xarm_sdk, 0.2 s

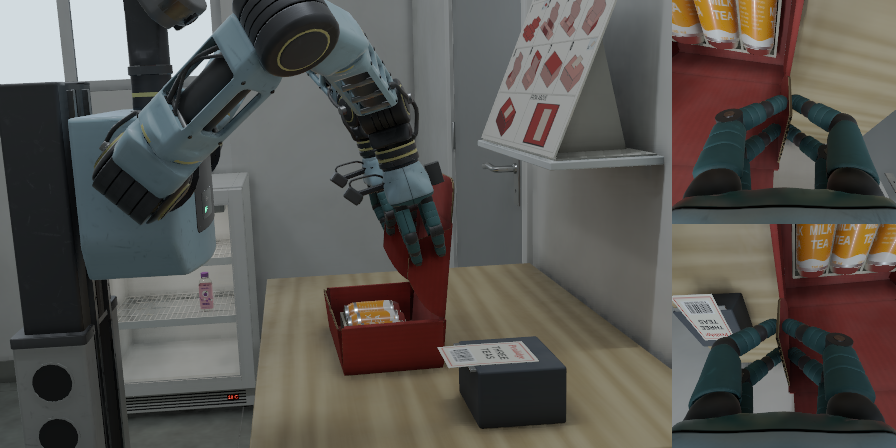R 447 -94 178, 26 -2 -96, 4 100 -1, 1, tips 18 -11 129, 19 6 128, -19 11 129, -19 -6 128. L 435 119 178, 25 5 -97, -17 98 1, 0, tips 19 12 129, 19 -4 127, -19 -10 129, -19 5 128. Base. Camera 263 -1208 433, 5 98 -18, 100 -6 -5
right.set_servo_cartesian([447.0, -93.9, 178.2, -179.2, 15.2, 178.1])
right.set_gripper_position(6)
right.move_thumb(18.4, -11.3, 129.3)
right.move_index(18.6, 5.8, 128.2)
right.move_middle(-18.6, 11.2, 129.4)
right.move_ring(-18.6, -6.3, 128.2)
left.set_servo_cartesian([435.2, 118.9, 178.2, 179.5, 15.0, -170.2])
left.set_gripper_position(0)
left.move_thumb(18.7, 11.6, 129.1)
left.move_index(18.6, -3.9, 126.9)
left.move_middle(-18.6, -10.4, 128.9)
left.move_ring(-18.6, 5.5, 127.7)
base.move(0.0, 0.0, 0.0)

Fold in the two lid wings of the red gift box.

right.set_servo_cartesian([449.3, -106.8, 179.7, -181.8, 15.2, 202.4])
right.set_gripper_position(55)
right.move_thumb(18.4, -15.3, 129.3)
right.move_index(18.6, 9.8, 128.2)
right.move_middle(-18.6, 15.2, 129.4)
right.move_ring(-18.6, -10.3, 128.2)
left.set_servo_cartesian([436.3, 130.8, 181.8, 182.5, 15.2, -194.4])
left.set_gripper_position(43)
left.move_thumb(18.7, 15.6, 129.1)
left.move_index(18.6, -7.9, 126.9)
left.move_middle(-18.6, -14.4, 128.8)
left.move_ring(-18.6, 9.5, 127.6)
base.move(0.0, 0.1, 0.0)
